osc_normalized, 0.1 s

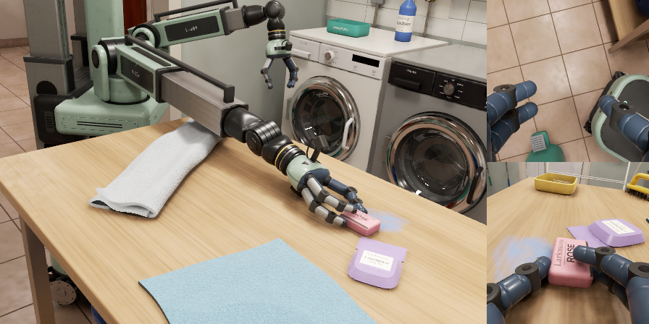R 662 -839 20, 68 -69 -25, -67 -72 18, 27, tips 0 -24 145, 12 13 143, -12 29 147. L 530 31 3, 16 -30 -94, -89 -46 0, 60, tips 0 39 145, 12 -38 147, -12 -37 147. Camera 508 -1603 452, -5 91 -42, 100 8 5

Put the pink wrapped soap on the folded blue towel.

[0.000, 0.000, 0.000, 0.000, 0.000, 0.000, 0.81, 0.000, 0.000, 0.000, 0.000, 0.000, 0.000, 0.000, 0.000, 0.000, 0.000, 0.000, 0.000, 0.000, 0.000, 0.000, 0.04, 0.000, 0.000, 0.000, 0.000, 0.000, 0.000, 0.000, 0.000, 0.000]
